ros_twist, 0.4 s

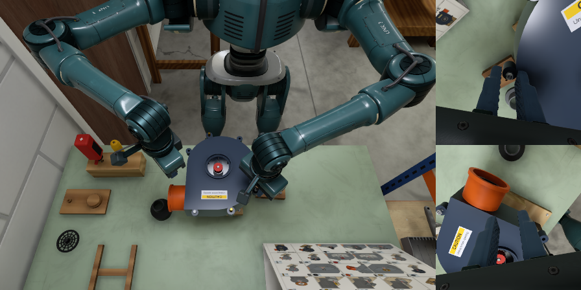R 451 -229 1061, 0 0 -100, -76 -64 0, 24. L 483 0 1001, 0 0 -100, -77 -64 0, 18. Base. Camera 710 -100 1635, -50 -1 -87, 0 100 -1

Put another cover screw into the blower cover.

right_twist: {linear: {x: -0.001, y: 0.004, z: 0.002}, angular: {x: 0.00, y: 0.00, z: 0.00}}
right_gripper: {position: 0.024}
left_twist: {linear: {x: -0.002, y: 0.001, z: 0.012}, angular: {x: 0.00, y: 0.00, z: 0.00}}
left_gripper: {position: 0.018}
cmd_vel: {linear: {x: 0.000, y: 0.000}, angular: {z: 0.000}}
